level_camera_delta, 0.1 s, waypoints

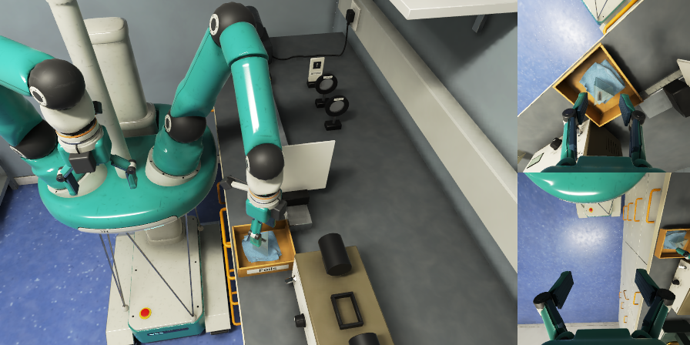R -289 554 465, 0 100 0, 99 0 16, 96. L 15 746 496, 0 100 0, 53 0 85, 52. Camera 823, 0 74 67, 100 -1 0

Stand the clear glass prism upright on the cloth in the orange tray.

R500500500 L485466505501499500511
